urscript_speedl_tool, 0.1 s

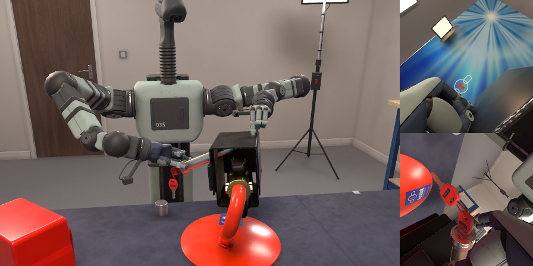R -35 352 831, 93 21 -29, 23 27 94, 57, tips 13 5 105, 20 75 105, 6 76 105, -9 34 54. L 144 261 821, -17 70 -70, 16 72 68, 0, tips 17 -37 68, 14 -42 105, 5 -37 62, -9 -34 56. Camera 565, 0 30 95, 100 0 0

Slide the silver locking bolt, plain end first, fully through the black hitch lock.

speedl(in_tool([0.022, -0.001, -0.034, -0.04, -0.73, 0.12]), a=5) # right
rq_move(65) # right
set_thumb([0.000, 0.000, 0.000]) # right
set_index([0.000, 0.000, 0.000]) # right
set_middle([0.000, 0.000, 0.000]) # right
set_ring([0.000, 0.000, 0.000]) # right
speedl(in_tool([0.000, 0.000, 0.000, 0.00, 0.00, 0.00]), a=5) # left
rq_move(255) # left
set_thumb([0.000, 0.000, 0.000]) # left
set_index([0.000, 0.000, 0.000]) # left
set_middle([0.000, 0.000, 0.000]) # left
set_ring([0.000, 0.000, 0.000]) # left
